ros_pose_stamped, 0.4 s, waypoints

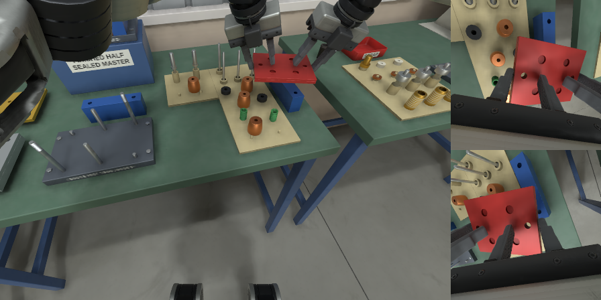R 603 -201 146, 22 31 -93, 3 -95 -31, 43. L 608 -88 148, 20 -32 -93, -10 -95 31, 43. Base. Head 0 52. Camera 115 0 417, 62 0 -79, 0 -100 0
right_pose: {position: {x: 0.6032, y: -0.2012, z: 0.1458}, orientation: {x: -0.981, y: 0.001, z: -0.114, w: 0.156}}
right_gripper: {position: 0.0426}
left_pose: {position: {x: 0.6080, y: -0.0884, z: 0.1476}, orientation: {x: 0.981, y: -0.036, z: 0.108, w: 0.160}}
left_gripper: {position: 0.0426}
base: {forward: 0.0000, left: 0.0000, turn_left: 0.000}
head: {pan: 0.001, tilt: 0.907}

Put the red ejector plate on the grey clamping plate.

right_pose: {position: {x: 0.6015, y: -0.1877, z: 0.1491}, orientation: {x: -0.979, y: -0.015, z: -0.112, w: 0.171}}
right_gripper: {position: 0.0402}
left_pose: {position: {x: 0.6030, y: -0.0934, z: 0.1497}, orientation: {x: 0.978, y: -0.030, z: 0.109, w: 0.173}}
left_gripper: {position: 0.0403}
base: {forward: -0.0004, left: 0.0000, turn_left: 0.000}
head: {pan: 0.000, tilt: 0.906}
